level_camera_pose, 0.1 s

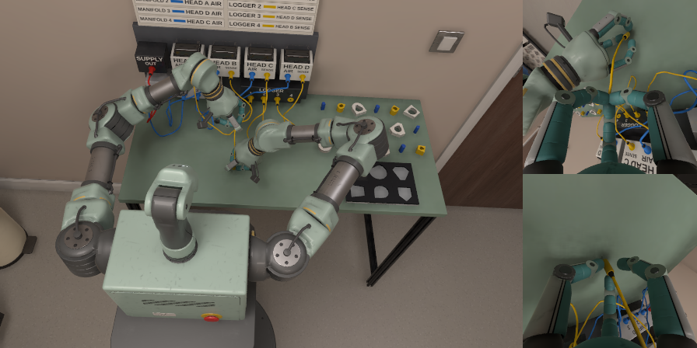R -36 1137 750, -45 88 15, -85 -48 24, 22, tips 0 -18 147, 18 11 146, -16 9 147. L -25 980 791, 42 91 -1, -90 42 11, 0, tips 0 7 134, 7 -4 134, -6 -5 134. Base. Camera 2035, 4 85 53, 100 -5 0
R491784438455588515415452524022t500500500i500500500m500500500 L494745448542591499410542511000t500500500i500500500m500500500 B500500500

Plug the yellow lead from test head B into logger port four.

R491784438455588515416452524013t500505500i496497500m505497500 L494745448542591499410542511012t500483485i479512480m520513480
